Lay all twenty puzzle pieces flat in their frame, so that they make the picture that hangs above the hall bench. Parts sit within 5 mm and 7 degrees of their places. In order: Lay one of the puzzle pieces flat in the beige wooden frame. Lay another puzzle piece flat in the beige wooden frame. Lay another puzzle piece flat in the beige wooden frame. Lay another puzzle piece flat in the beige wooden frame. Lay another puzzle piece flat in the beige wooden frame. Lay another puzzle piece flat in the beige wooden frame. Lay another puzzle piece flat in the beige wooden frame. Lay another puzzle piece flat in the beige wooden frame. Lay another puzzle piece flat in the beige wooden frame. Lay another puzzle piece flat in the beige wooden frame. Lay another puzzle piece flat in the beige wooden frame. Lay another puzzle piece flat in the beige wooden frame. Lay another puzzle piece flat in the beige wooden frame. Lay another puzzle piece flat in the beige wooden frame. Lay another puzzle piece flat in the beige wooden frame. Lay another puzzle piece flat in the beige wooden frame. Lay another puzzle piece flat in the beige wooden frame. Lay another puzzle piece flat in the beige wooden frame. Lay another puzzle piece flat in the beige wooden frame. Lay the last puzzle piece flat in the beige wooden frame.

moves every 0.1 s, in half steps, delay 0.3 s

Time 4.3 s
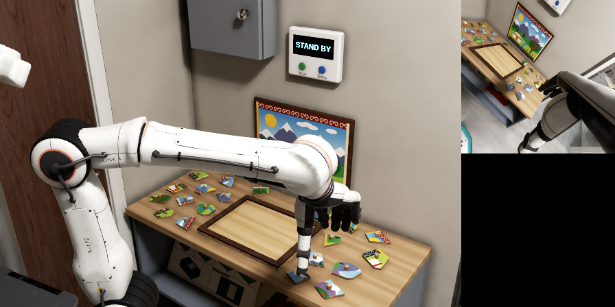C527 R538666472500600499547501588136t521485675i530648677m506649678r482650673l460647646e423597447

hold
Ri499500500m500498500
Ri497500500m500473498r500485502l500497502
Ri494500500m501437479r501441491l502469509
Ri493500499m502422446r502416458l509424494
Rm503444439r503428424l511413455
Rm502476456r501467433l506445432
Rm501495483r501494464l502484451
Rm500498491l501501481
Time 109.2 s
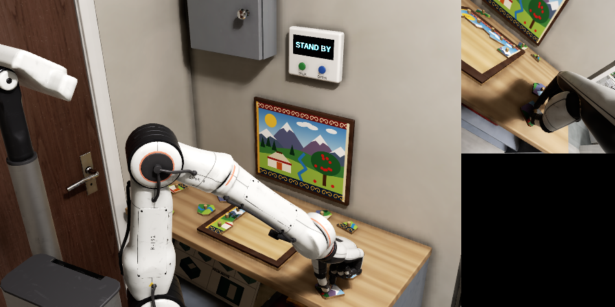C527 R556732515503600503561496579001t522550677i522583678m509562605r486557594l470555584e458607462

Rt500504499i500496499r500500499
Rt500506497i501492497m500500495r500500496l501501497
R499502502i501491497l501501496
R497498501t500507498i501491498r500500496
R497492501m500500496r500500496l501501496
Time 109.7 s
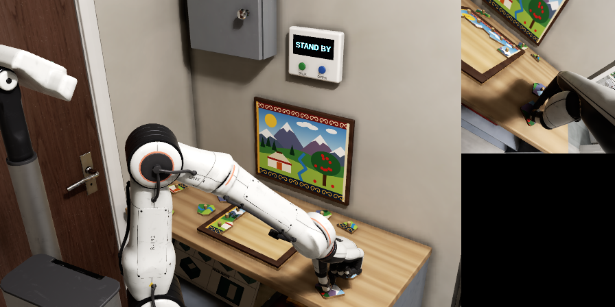C527 R556732515503600503561496579000t521553677i522582679m509562605r486557593l470555584e458607462

R499484502t501508498m500500496r500500496
R499474502m500500496r500501496l500501497
R497466505500498500500m500500496r500501496l500501497
R489460528500490500500m500500496l500501497
R479458557500482500500m500500496r499501497l500501497
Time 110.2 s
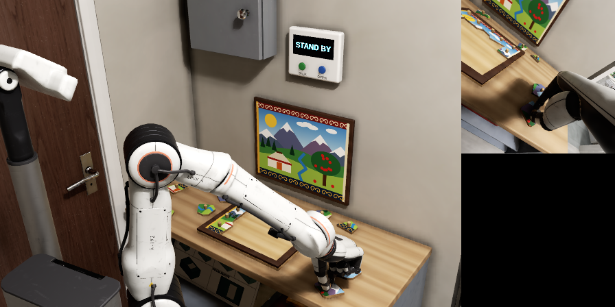C527 R555730515503600503561496579000t521552677i523580679m509563598r486557587l470557578e455607462

R468460581500476500500
R459464594500474500500m500501498r499502498
R456474599500472500500
R456484604502472501500
R456496604503472502500
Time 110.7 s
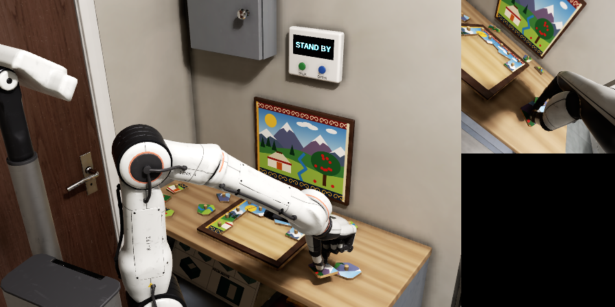C527 R550720529503600503549496587000t521552677i523580679m509563592r486558582l469559574e452607462

R458502600503472502500
R459506601503472502500
R461508602503472502500
R459512601504472500500
R461516595504472500500
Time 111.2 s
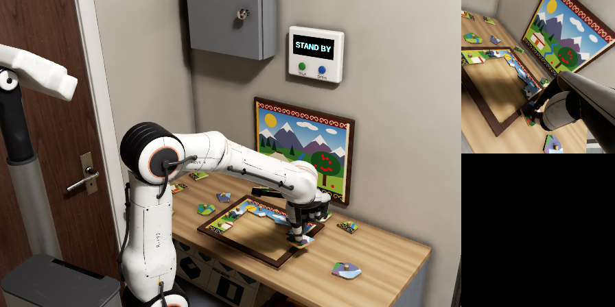C527 R538717558502600502525497597000t521552677i523580679m509564592r485560581l469559574e460608468

R468524574504478500500
R479528550503484502500
R489526524
R498520508
R501510498
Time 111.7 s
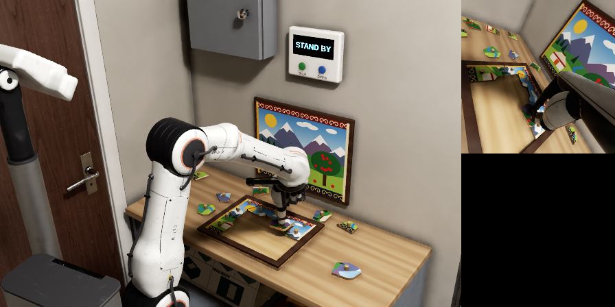C527 R528723582501600502501498600000t521552677i523580679m509564592r485560581l469559574e469612481

hold
R499498497503500499500
hold
hold
R502502497503500502500
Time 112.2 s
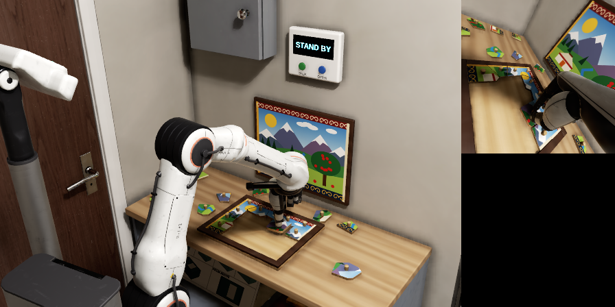C527 R527726584501600504499496600000t521552677i523580679m509564592r485560581l469559574e470613482

R502504492507500504500
R501504494
R499504497
R500508500
R501508498
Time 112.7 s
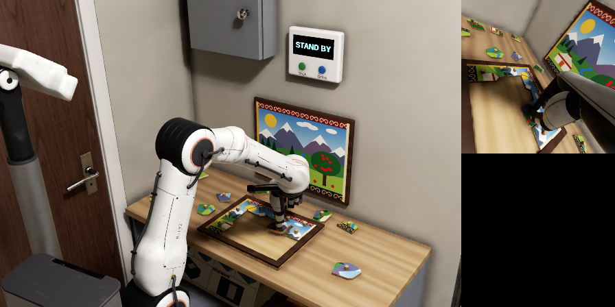C527 R527727584499600507499493600000t521552677i523580679m509564592r485560581l469559574e471613482

R503506499
R504504500
R506502501
R508500502
hold
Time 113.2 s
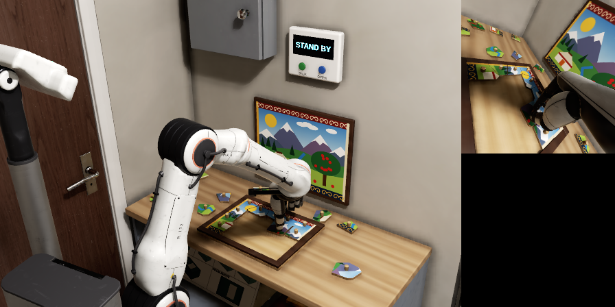C527 R528729584499600507499493600000t521552677i523580679m509564592r485560581l469559574e472613483

R501500498t500506498i501494498
Rt500502499i500498499
R501498498t500499500i500501500
Rt500499500i500502500
Rt500498500i500502500
